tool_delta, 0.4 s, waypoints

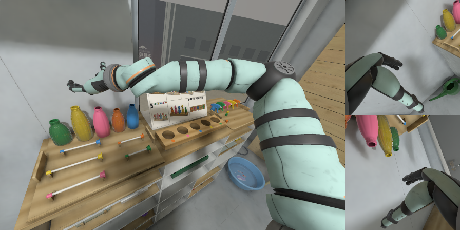R -232 124 352, -67 -15 73, -66 57 -49, 81, tips 13 -10 103, 18 89 104, 3 90 105. L -456 79 -53, 0 100 0, 50 0 -86, 81, tips 13 10 103, 18 -89 104, 3 -90 105. Base. Head -31 19. Camera 415, 8 55 83, 99 -15 0

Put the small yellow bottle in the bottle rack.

R526531558524592564500t500500500i500500500m500500500 L500500500500500500500 B500501500 E501500
